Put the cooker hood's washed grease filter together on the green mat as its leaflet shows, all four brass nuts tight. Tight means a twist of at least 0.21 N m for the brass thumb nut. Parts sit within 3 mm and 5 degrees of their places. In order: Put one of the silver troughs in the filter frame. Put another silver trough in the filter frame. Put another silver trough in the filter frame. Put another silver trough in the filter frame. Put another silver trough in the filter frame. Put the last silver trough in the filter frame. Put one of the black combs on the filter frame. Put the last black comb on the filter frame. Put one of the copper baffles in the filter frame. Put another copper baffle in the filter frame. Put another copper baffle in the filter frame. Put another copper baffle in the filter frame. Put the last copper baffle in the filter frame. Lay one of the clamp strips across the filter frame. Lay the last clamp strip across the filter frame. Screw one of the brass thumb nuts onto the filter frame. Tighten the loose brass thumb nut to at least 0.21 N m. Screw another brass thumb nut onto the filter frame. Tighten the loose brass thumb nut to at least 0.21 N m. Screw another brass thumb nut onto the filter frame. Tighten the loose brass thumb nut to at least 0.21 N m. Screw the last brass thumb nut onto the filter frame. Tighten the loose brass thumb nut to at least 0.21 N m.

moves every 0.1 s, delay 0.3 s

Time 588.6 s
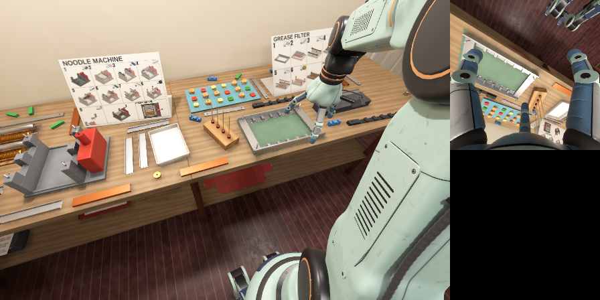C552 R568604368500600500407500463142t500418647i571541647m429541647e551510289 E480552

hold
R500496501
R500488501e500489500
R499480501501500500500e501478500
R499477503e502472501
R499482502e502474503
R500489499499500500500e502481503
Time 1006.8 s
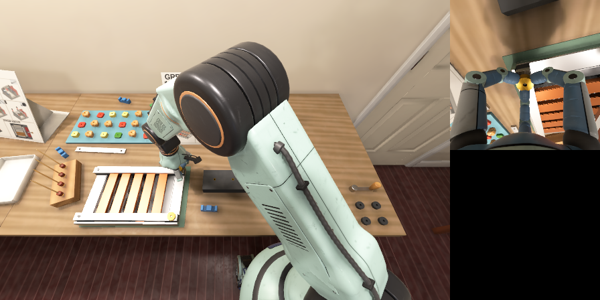C557 R455662334499600500426499433021t500482631i516509631m484509631e503537296 E500557

R500498500499556500500
R500498500499556500500
R500498500499556500500
R500498500499555499500
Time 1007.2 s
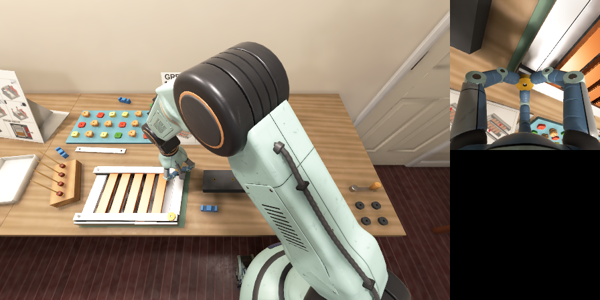C557 R455662334499600500400499510020t500482631i516509631m484509631e503537296 E500557

R500498500499555500500
R500498499500555500500
R500498499500551500500
R500498500499532500500
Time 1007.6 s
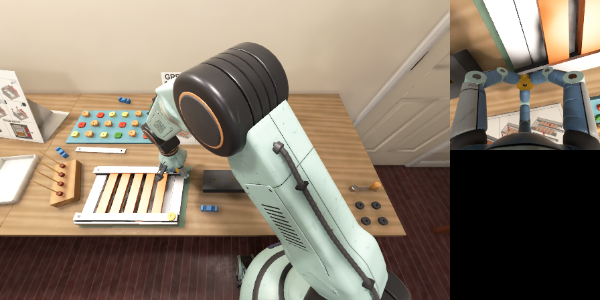C557 R455662334500600500440500580021t500482631i516509631m484509631e503537296 E500557

R500498500499511501500
R500498500500502501500t500515489i479489482m521488482
Rt500512491i483491486m518490486
Rt500511493i485492488m516491488
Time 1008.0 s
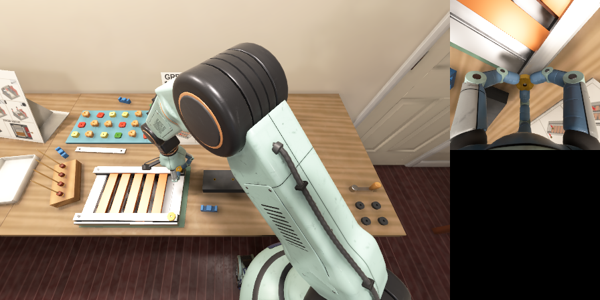C557 R455662334500600500495500600020t500482631i516509631m484509631e503537296 E500557

hold
Rt500511492
R500497499
R500496499
Rt500512491i483491486m517490486
Rt500514490i481490483m520489483
Rt500516488i479488480m522488480
Rt500517487i478488479m523487479
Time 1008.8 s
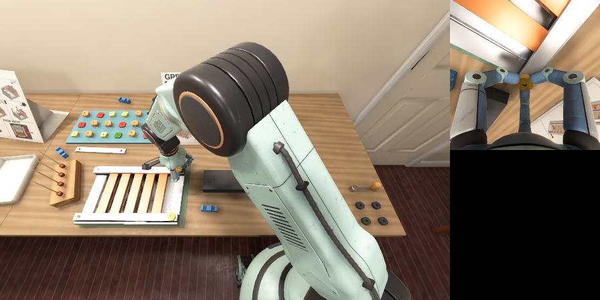C557 R455662334500600500496500600021t500482631i516509631m484509631e503537296 E500557

R500496500500509500500
R500496500500525500500
R500496500500536501500
R500496500500539501500
R500496500500532500500
R500496499500515500500
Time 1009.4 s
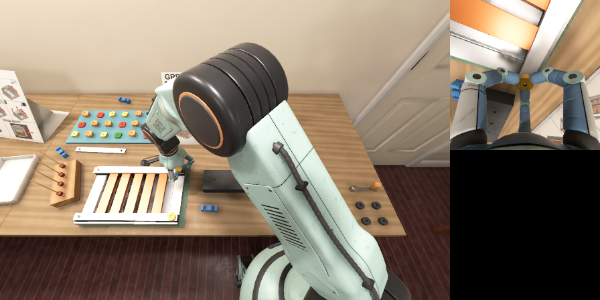C557 R455662334500600500519500598021t500482631i516509631m484509631e503537296 E500557

hold
hold
R500496500500517501500
R500496500500534501500
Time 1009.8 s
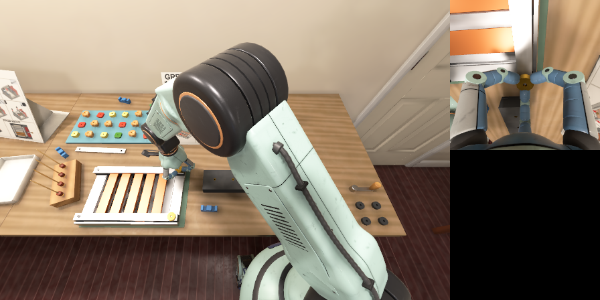C557 R455662334500600500553500585021t500482631i516509631m484509631e503537296 E500557

R500496500500539500500
R500496500500536500500
R500496499500522501500
R500496499500509501500
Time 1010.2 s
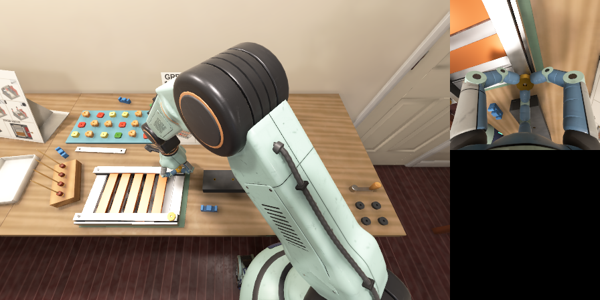C557 R455662334500600500577500563021t500482631i516508631m484509631e503537296 E500557

hold
hold
R500496500501517500500
R500496500501534500500
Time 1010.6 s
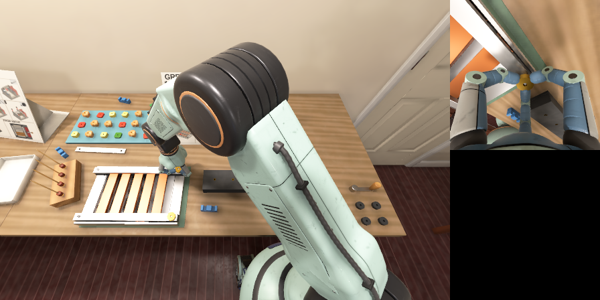C557 R455662334500600499592501540021t500482631i517508631m484510631e503537296 E500557

R500496500500539500500
R500496500500538500500i475491479m521484479
R500496500501524500500
R501496500501508501500
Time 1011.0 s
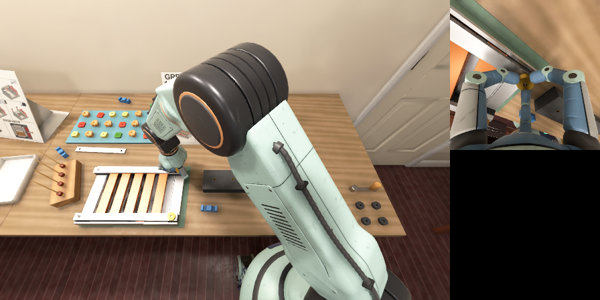C557 R455662334500600499599500510021t500482631i517507631m485511631e503537296 E500557

hold
R500496500501501500500
Ri474494479m520482479
hold
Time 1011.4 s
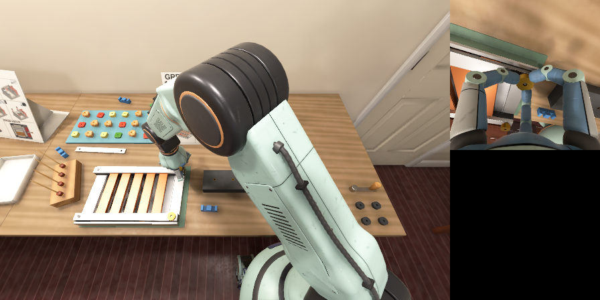C557 R455662334499600499598500482021t500482631i518506631m485512631e503537296 E500557

Rt500512491i480492485m516485485
R501497500t500504497i492498496m506494496
Rt500499500i501500500m499501500
R500498500t500497500i502502500m498502500
Rt500496499i504502499m496503499
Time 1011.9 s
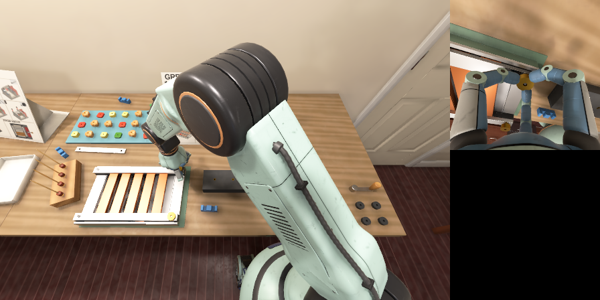C557 R455662334500600499598500482021t500482631i518506631m485512631e503537296 E500557

R501499499t500494500i503505500m494501500
R501497499t500496501i502505501m496500501
R500493500i500504501
R500489500m499499501
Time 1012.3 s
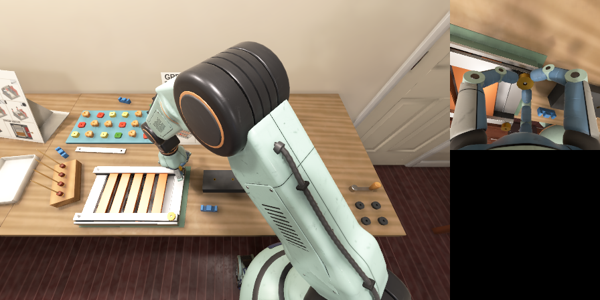C557 R455661335499600500598501481027t500479631i521507632m483513631e503537296 E500557

R500482500
R500477500
R500479500
R500483500
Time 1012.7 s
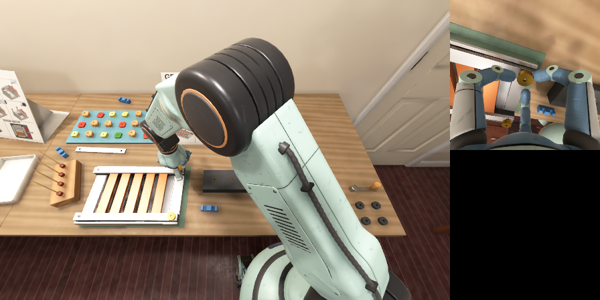C557 R455658334499600500598501481034t500475632i522512632m479513632e504535295 E500557

R500491500
hold
hold
hold
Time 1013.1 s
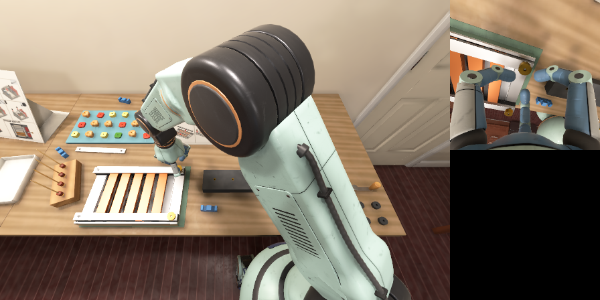C557 R455650334499600500598501481034t500475632i522512632m479513632e507531293 E500557

hold
hold
R500501501
hold
R500501500
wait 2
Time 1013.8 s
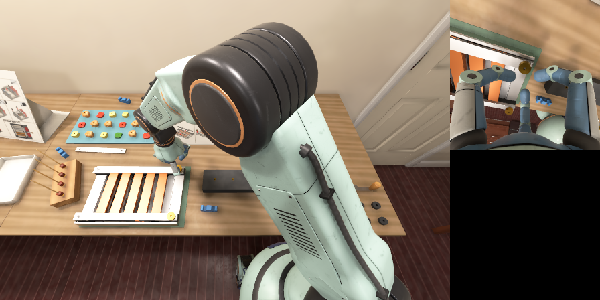C557 R455649335500600500598500481034t500475632i522512632m479513632e507531293 E500557

R495490498500495500500t500496500i503502500m496502500
R490478495500489500500
R485468492500485500500i503502500
R480461491500481500500
R477459490500479500500
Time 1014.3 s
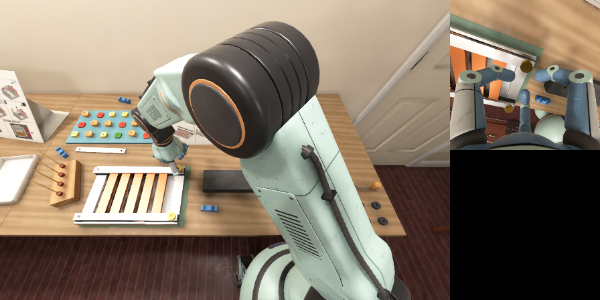C557 R454648334500600500599500484036t500474632i522512632m478513632e507530292 E500557

R477460489500479500500
R475464488499480500500
R475470489499482500500
R478480490500485500500
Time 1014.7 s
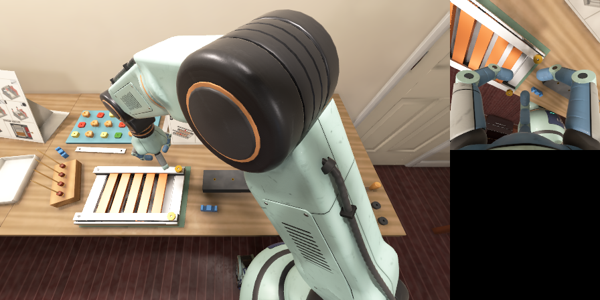C557 R445630329499600500599501515042t500471632i525514632m475515633e508526286 E500557

R481489491500489500500
R489496495
R496499499500498500500
hold
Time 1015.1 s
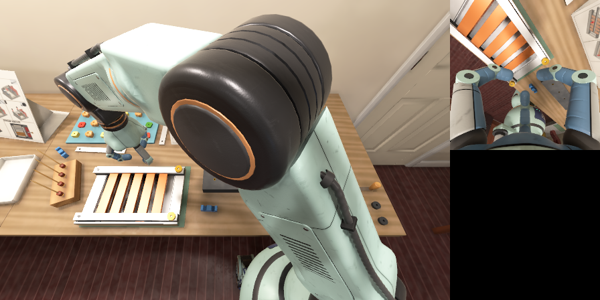C557 R435618324500600500592500540043t500471632i525514632m475515633e506525282 E500557

hold
hold
B500501500
B500503500
B499507500
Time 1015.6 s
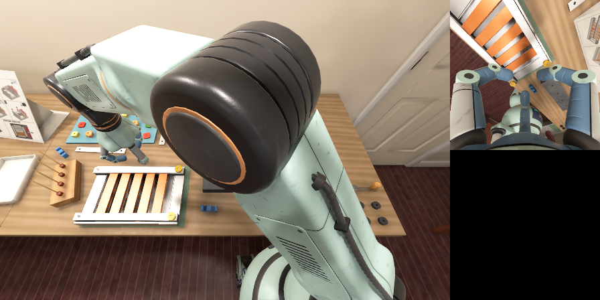C557 R433618324500600500590500543043t500471632i525514632m475515633e504526282 E500557

B499510500
B499512500
B499515500
B499517500
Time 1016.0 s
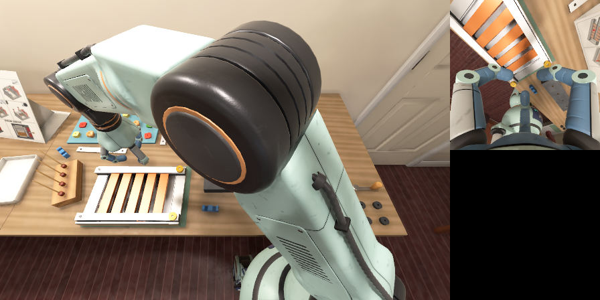C557 R433618324499600500590500543043t500471632i525514632m475515633e504526282 E500557

B498520500
B498522500
B498524499
B498527499
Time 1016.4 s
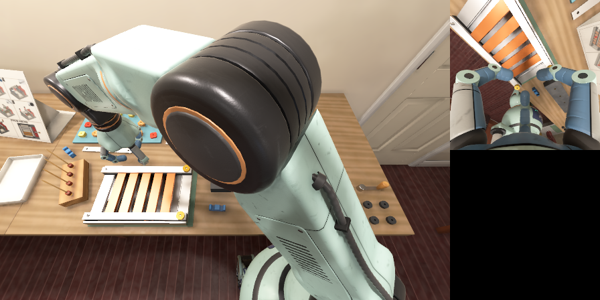C557 R433618324499600500590500543043t500471632i525514632m475515633e504526282 E500557

B497529500
B497531500
B497532500
B497534500
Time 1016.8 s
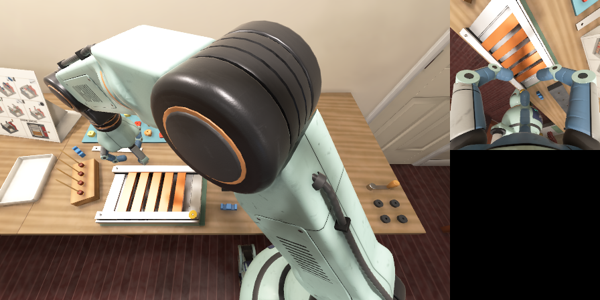C557 R433618324499600500590500543043t500471632i525514632m475515633e505526282 E500557

B497535500
B497537499
B497537499
B496538500
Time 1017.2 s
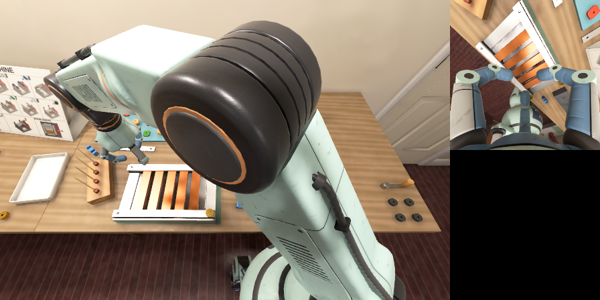C557 R433618324500600500590500543043t500471632i525514632m475515633e504526282 E500557

B496539500
B496540500
B497540499
B497541499
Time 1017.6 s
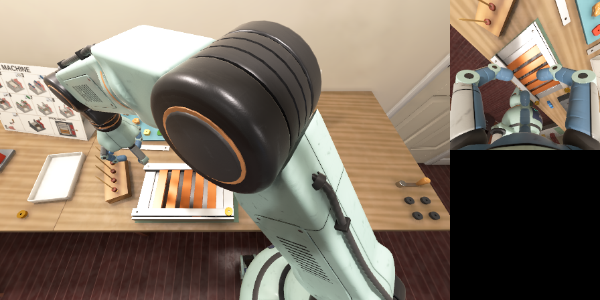C557 R433618324499600500590500543043t500471632i525514632m475515633e506526282 E500557

B497540500
B496539500
B496539500
B497538499
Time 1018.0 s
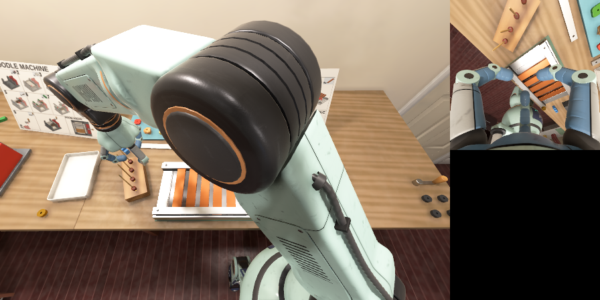C557 R433618324500600500590500543043t500471632i525514632m475515633e506526282 E500557

B497537499
B497537500
B497535500
B497533500
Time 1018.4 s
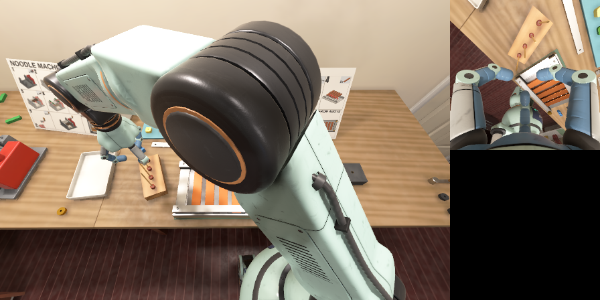C557 R433618324500600500590500543043t500471632i525514632m475515633e504526282 E500557

B497532500
B497531500
B497529499
B498526499
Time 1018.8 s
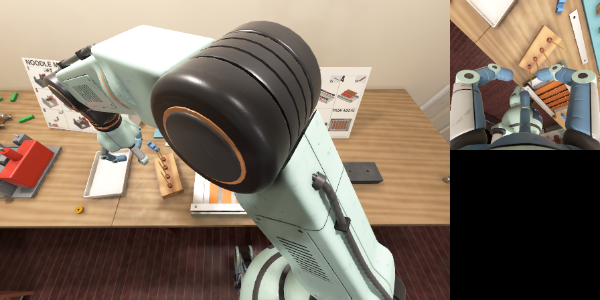C557 R433618324500600500590500543043t500471632i525514632m475515633e506526282 E500557

B498524500
B498522500
B498519500
B498517500
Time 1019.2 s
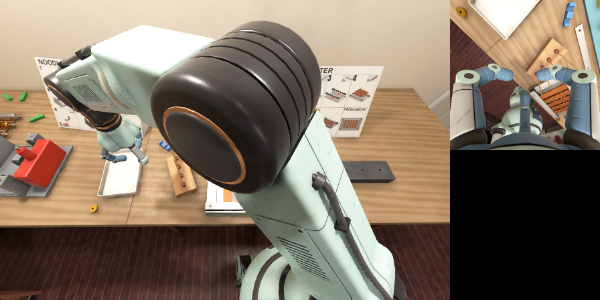C557 R434618324500600500590500543043t500471632i525514632m475515633e506526282 E500557

B499514500
B499512500
B499509500
B499506500
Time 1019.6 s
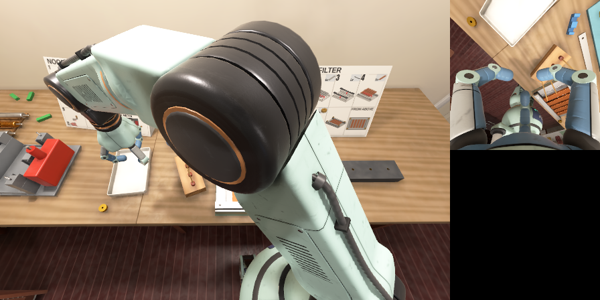C557 R433618324500600500590500543043t500471632i525514632m475515633e505526282 E500557

B500503500
hold
hold
hold
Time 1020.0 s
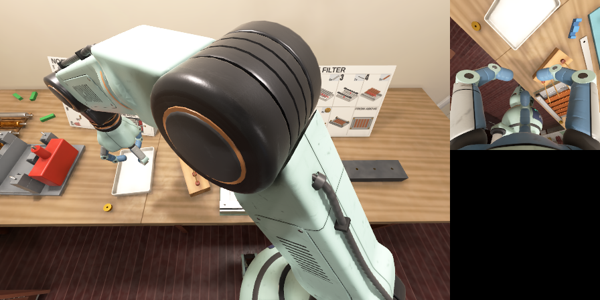C557 R434618324500600500590500543043t500471632i525514632m475515633e505526282 E500557

hold
R490508495500494500500
R478517489500486500500
R466526483500480500500
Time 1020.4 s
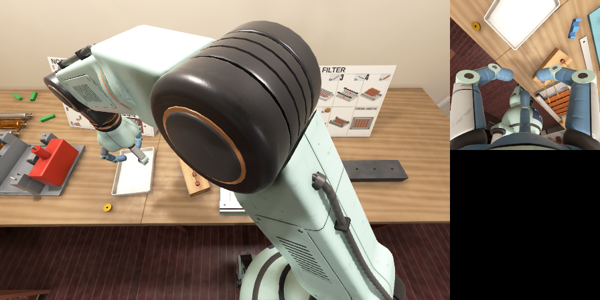C557 R433618324500600500590500543043t500471632i525514632m475515633e504526282 E500557

R459531480500475500500
R455533478500472500500
R454532477500472500500
R454530477500473501500
